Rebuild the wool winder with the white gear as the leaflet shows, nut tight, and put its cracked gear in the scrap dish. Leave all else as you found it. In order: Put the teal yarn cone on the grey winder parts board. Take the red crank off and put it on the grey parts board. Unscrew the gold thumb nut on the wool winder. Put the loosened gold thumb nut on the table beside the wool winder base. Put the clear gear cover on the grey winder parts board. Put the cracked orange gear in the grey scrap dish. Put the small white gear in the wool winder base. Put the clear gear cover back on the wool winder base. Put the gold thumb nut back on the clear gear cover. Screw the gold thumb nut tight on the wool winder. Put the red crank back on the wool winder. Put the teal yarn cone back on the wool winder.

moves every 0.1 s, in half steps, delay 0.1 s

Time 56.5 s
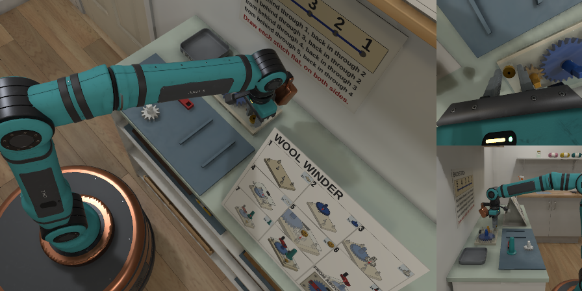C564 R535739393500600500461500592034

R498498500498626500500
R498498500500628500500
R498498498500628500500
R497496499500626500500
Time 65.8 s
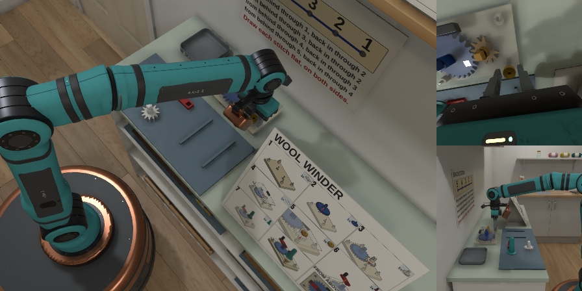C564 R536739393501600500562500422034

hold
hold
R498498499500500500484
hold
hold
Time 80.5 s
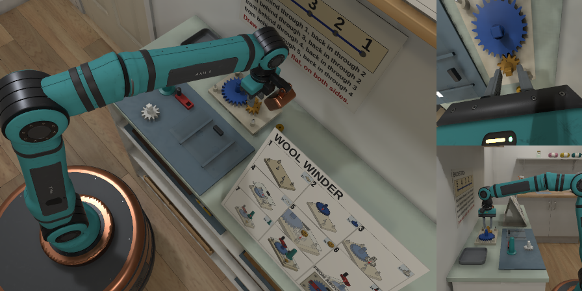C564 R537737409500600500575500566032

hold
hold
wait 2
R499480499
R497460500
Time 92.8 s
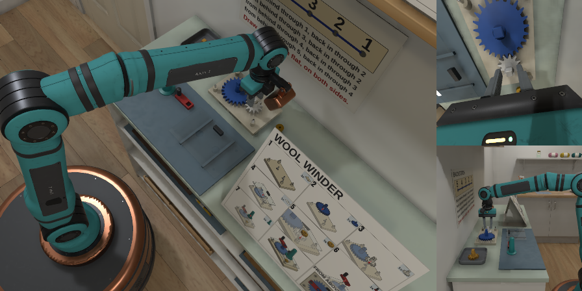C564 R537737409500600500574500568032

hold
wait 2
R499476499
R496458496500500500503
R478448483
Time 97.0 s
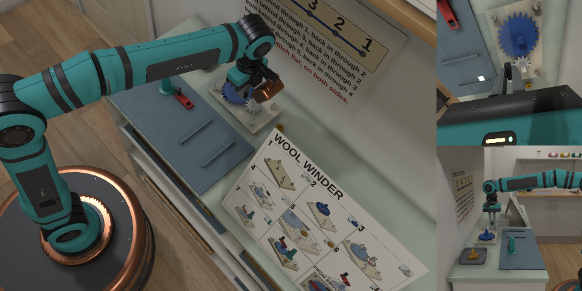C564 R530725412500600499574501567012

R552522568
R529532539
R514528515
R500518500
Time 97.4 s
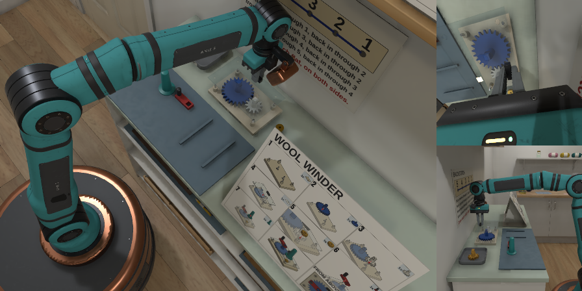C564 R539729424500600500575500566012

R497512497
hold
R500502497
hold
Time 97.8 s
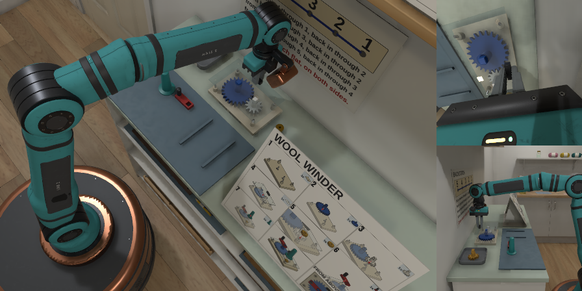C564 R539731424500600500575500566012

hold
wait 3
R499498499
R499502499
R499506499
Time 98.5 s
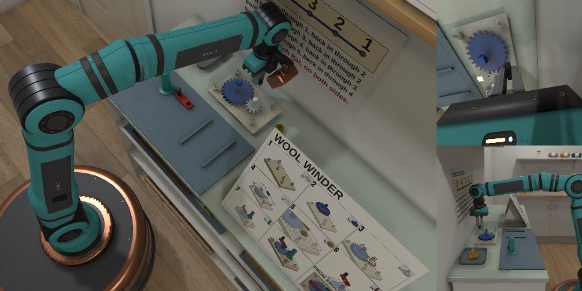C564 R539732424500600500575500566012

R499510499
R497510497
R497510497
R500510497
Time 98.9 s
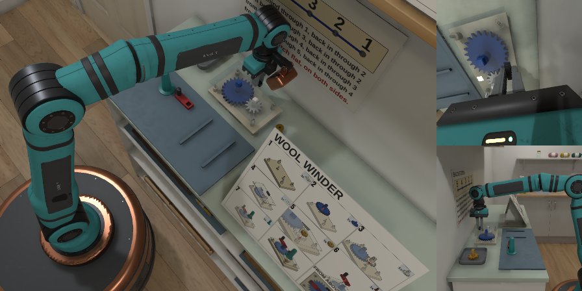C564 R539734424500600500575500566012

R500510497
R499510499
R499510499
R499510499
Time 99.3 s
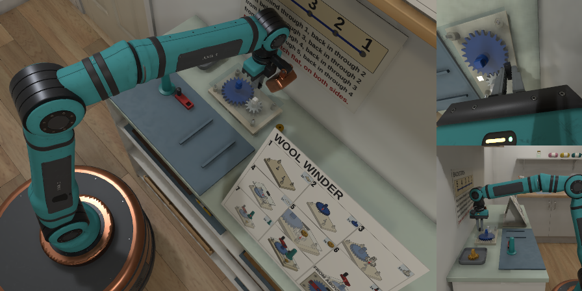C564 R539737424500600500575500566012

R499512499
R499512499
R499510499
R499508499
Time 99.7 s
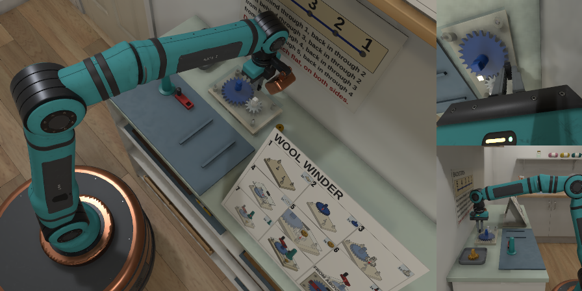C564 R539740424500600500575500566012

R499504499
R499502499500500500500
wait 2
R499500499500500500518
hold
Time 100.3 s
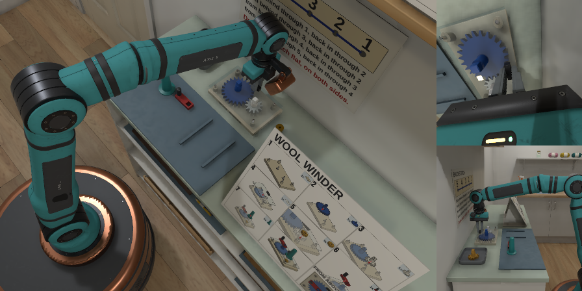C564 R539740424500600500575500566014

hold
hold
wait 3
R499478499
R500458494500498500510
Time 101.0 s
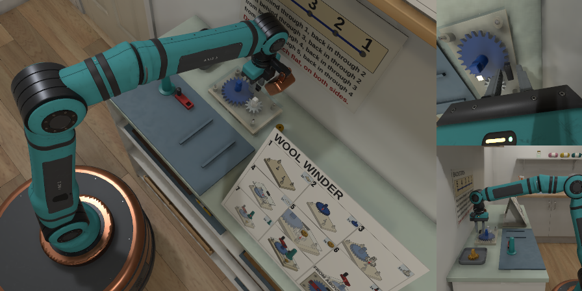C564 R539740424500600500575500566030

R511440475500484500500
R525442450500468500500
R543462419500446500500
R554488397500430500500
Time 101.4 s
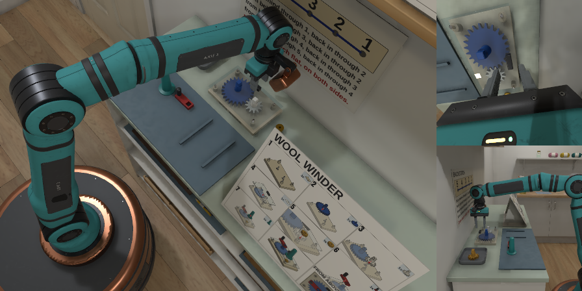C564 R542731419500600500566500575040

R561510383500422500500
R563524384500422500500
R550536403500434500500
R538546425500450500500
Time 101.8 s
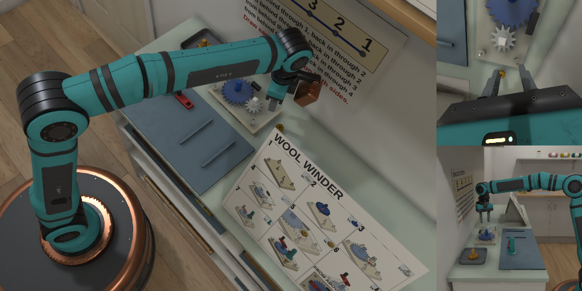C564 R553733399500600500524500597040

R518550458500470498500
R506548481
R500532496
R498514500
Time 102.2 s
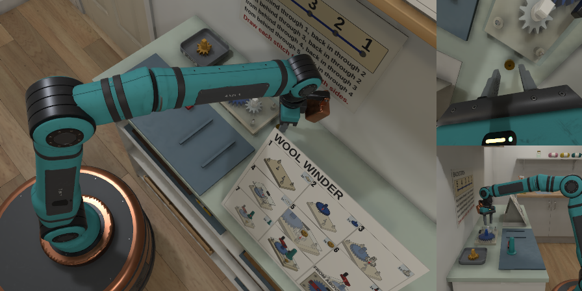C564 R557742391500600500506500600040

hold
hold
R498508502500514500500
R498518502500526500500
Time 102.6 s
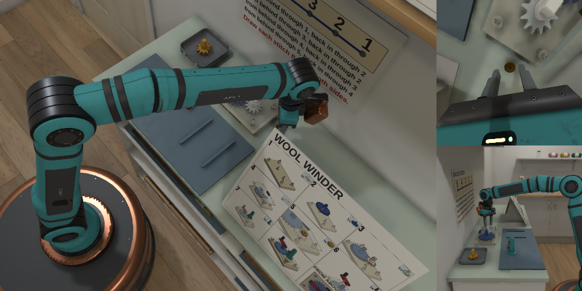C564 R557743391500600500507500600040

R498528502500524500500
R498528500
R498520498500504500500
R498510498
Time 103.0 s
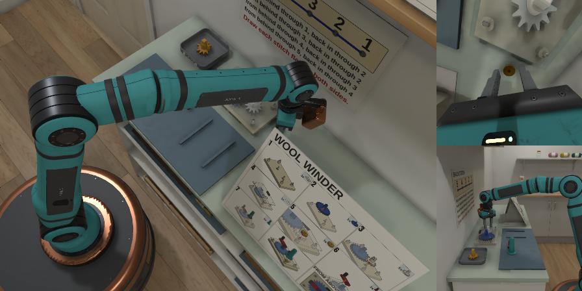C564 R557749392500600500519500598040

hold
R498498500500500500478
hold
hold
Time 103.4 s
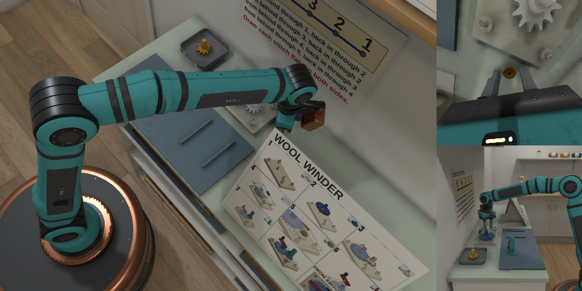C564 R557750392500600500519500598032

hold
hold
R498496498500500500492
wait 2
R498478500
R498460500
R498440500
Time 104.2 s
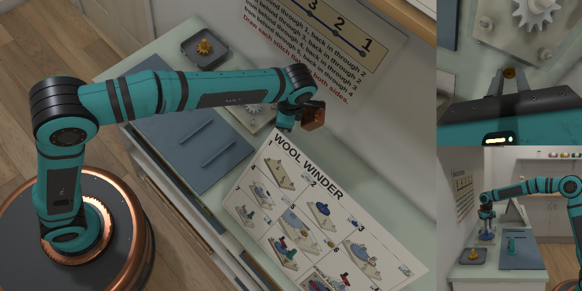C564 R557748392500600500519500598025

R496436499500494500500
R488446500500464500500
R478464500500430500500
R470476502500404500500
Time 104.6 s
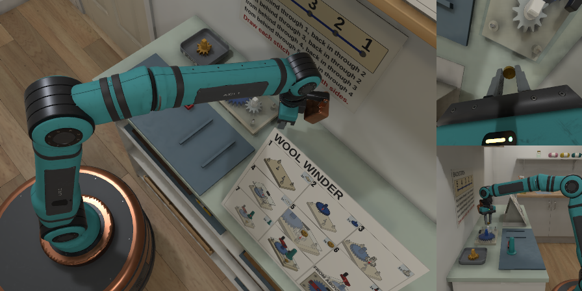C564 R555738392500600500507500600025

R466482502502394500500
R464484500502392500500
R464486500500390500500
R463484500500390500500
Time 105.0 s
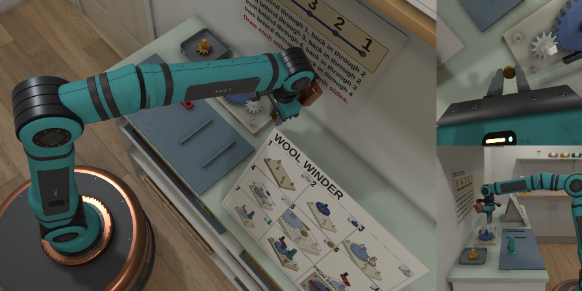C564 R550735392500600500451500587025

R465486502500390500500
R464488502500390500500
R463488501500390500500
R464488501500390500500
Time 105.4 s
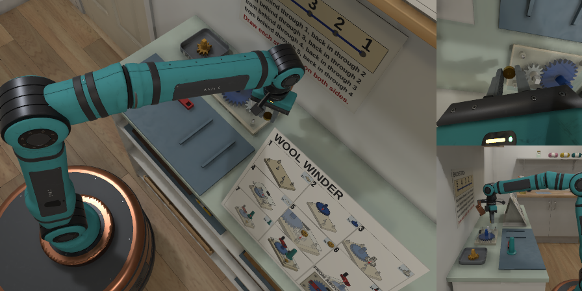C564 R543733392500600500404500528025

R466490503500390502500
R468496503500396502500
R473502502500410500500
R481512500500442500500
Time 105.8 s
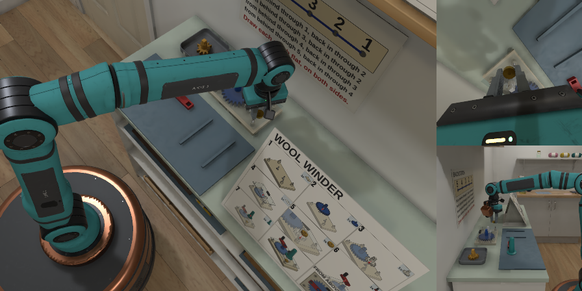C564 R538732393500600500408500461025

R489518499
R494518499
R496514500
R497508498500498500500
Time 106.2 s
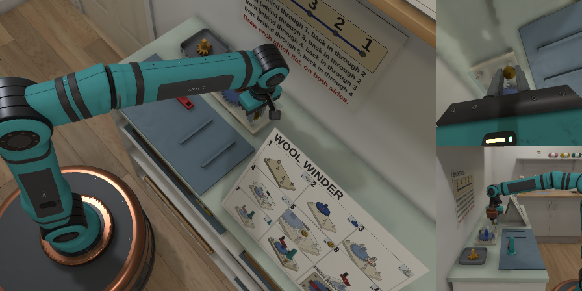C564 R536735393500600500416500445025

hold
hold
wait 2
R499498502
R498498503
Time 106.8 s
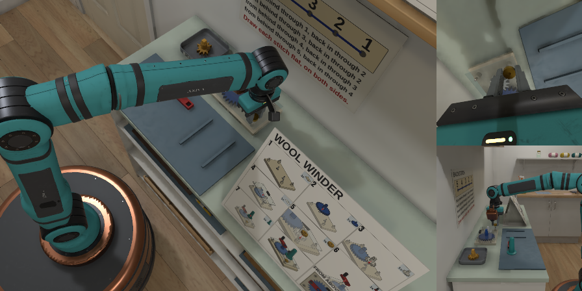C564 R536736393500600500417500445025

R498502503
R497506501
R498508499
R498508499
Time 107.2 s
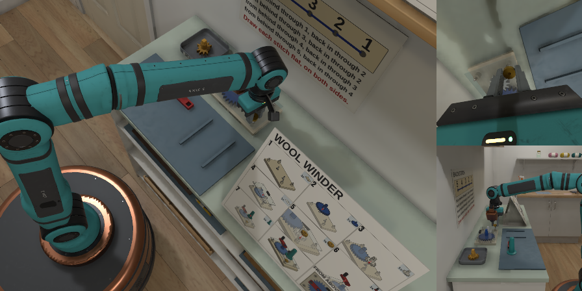C564 R536738393500600500417500445025

R498508499
R497508501
R497506501
hold
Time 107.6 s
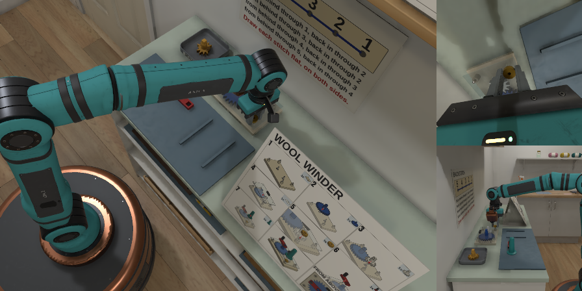C564 R536739393500600500417500445025

R498498499
hold
hold
R497498501
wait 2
R497498501500544500500
R497498501500588500500
R497498501500618500500
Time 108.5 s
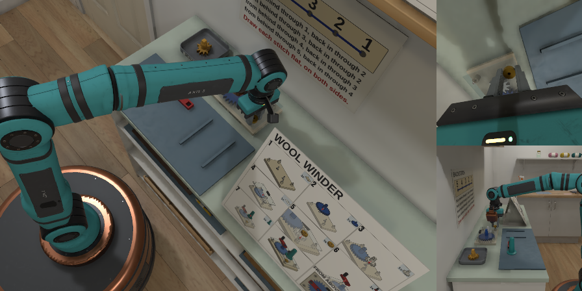C564 R536739393500600500414500450025

R497498501500624500500
R498498502500624500500
R498498500500624500500
R498498500500624500500
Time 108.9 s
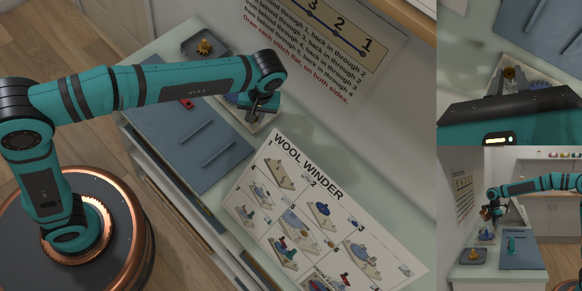C564 R535739393500600500405500532025

R498498501500626500500
R497498500500626500500
R497498500500624500500
R497498501500624500500
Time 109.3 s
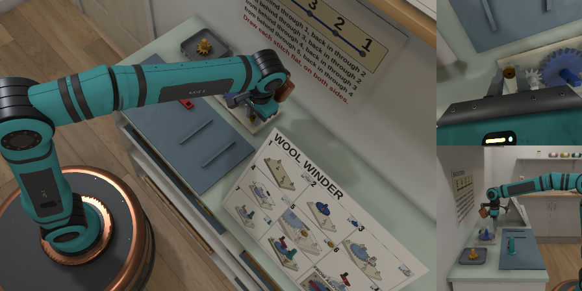C564 R535739393500600500456500590025

R498498499500624500500
R498498500500624500500
R498498500500624500500
R498498500500624500500
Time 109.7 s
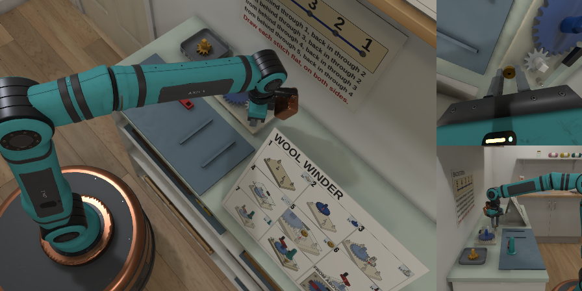C564 R535739393500600500531500595025

R497498499500624500500
R497498500500624500500
R497498500500624500500
R498498499500624500500
